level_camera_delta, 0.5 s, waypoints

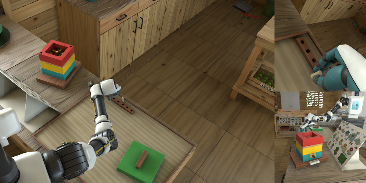R -39 1227 1109, 0 100 0, 18 0 98, 4, tips 16 37 125, 23 56 126, 7 56 126, -10 40 64, -21 39 58. Base. Camera 1288, 7 72 69, 100 -10 0

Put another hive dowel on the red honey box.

R492387495500487500496t500510497i499496499m499493497r500500494l501501496 B500500500
